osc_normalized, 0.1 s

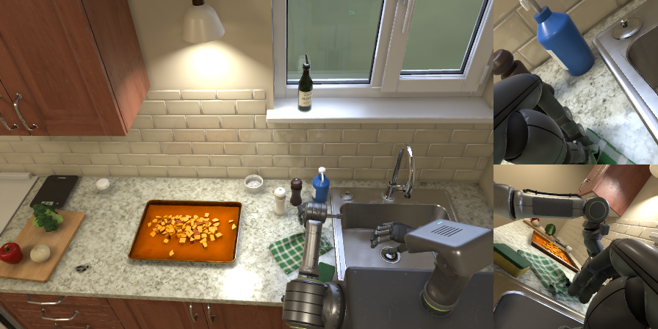R 545 -40 988, 11 61 -79, 15 77 62, 40, tips 18 26 148, 25 84 149, 5 84 149, -15 85 145, -33 88 130. L 678 207 947, -1 0 -100, -100 -10 1, 0, tips 17 -47 149, 25 -61 150, 4 -60 150, -14 -58 145, -33 -60 130. Camera -384 311 2292, 73 11 -68, 9 -99 -7

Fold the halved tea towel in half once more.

[0.000, -0.002, 0.000, 0.000, 0.000, 0.000, 0.30, 0.000, 0.000, 0.000, 0.000, 0.000, 0.000, 0.000, 0.000, 0.000, 0.000, 0.000, 0.000, 0.000, 0.000, 0.000, 0.000, 0.000, 0.000, 0.000, 0.000, 0.000, 1.00, 0.000, 0.000, 0.000, 0.000, 0.000, 0.000, 0.000, 0.000, 0.000, 0.000, 0.000, 0.000, 0.000, 0.000, 0.000]
